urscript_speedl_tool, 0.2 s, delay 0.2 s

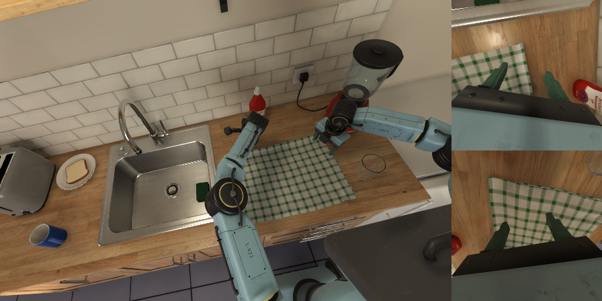R 306 771 469, -2 100 6, 57 7 -82, 76. L -35 773 490, -31 94 16, 24 -8 97, 76. Camera 1773, -11 85 52, 99 13 0

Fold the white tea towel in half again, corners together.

speedl(in_tool([-0.128, 0.070, -0.018, -0.08, -0.05, -0.57]), a=5) # right
rq_move(79) # right
speedl(in_tool([-0.056, 0.034, -0.022, -0.22, -0.21, 0.57]), a=5) # left
rq_move(79) # left
